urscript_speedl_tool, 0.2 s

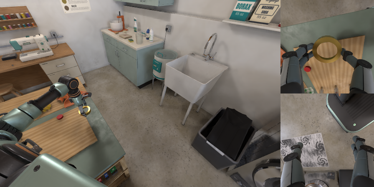R 280 949 -193, -2 98 -18, -50 15 85, 126, tips 0 -75 146, 12 74 147, -12 74 147. L -377 596 461, 0 100 1, 41 1 -91, 65, tips 0 41 145, 12 -41 146, -12 -40 146. Base. Camera 1588, 0 69 72, 100 0 0

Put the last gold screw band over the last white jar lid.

speedl(in_tool([0.000, 0.000, 0.000, 0.00, 0.00, 0.00]), a=5) # right
rq_move(0) # right
set_thumb([0.000, 0.000, 0.000]) # right
set_index([0.000, 0.000, 0.000]) # right
set_middle([0.000, 0.000, 0.000]) # right
speedl(in_tool([0.057, 0.069, -0.055, -0.02, -0.04, -1.84]), a=5) # left
rq_move(154) # left
set_thumb([0.000, 0.000, 0.000]) # left
set_index([0.000, 0.000, 0.000]) # left
set_middle([0.000, 0.000, 0.000]) # left
set_base([0.000, 0.000, 0.00])
